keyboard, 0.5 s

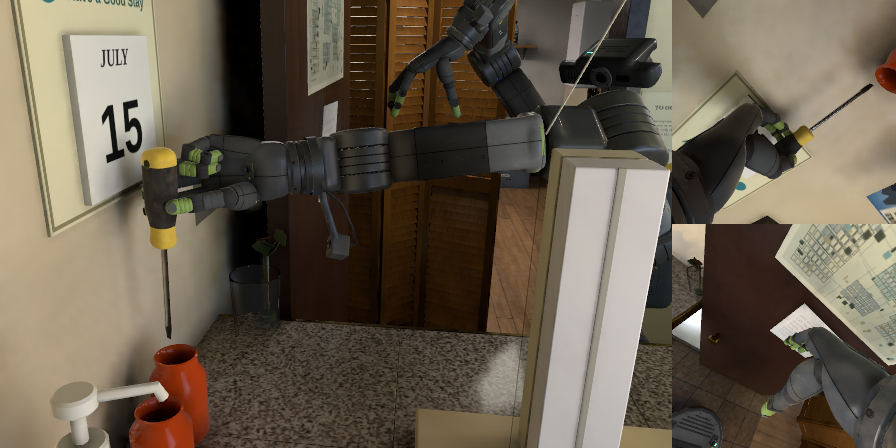R 171 134 1120, 0 100 0, -99 0 14, 96, tips 15 -12 123, 21 106 124, 4 106 125, -13 107 122, -28 104 102. L -175 163 573, -64 4 -77, 77 -5 -64, 25, tips 15 -25 124, 24 -64 126, 6 -64 125, -10 -43 56, -22 -42 51. Camera 1522, 0 31 95, 100 0 0

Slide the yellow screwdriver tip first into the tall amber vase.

L> d5 f25 s1 k4 l2 x15
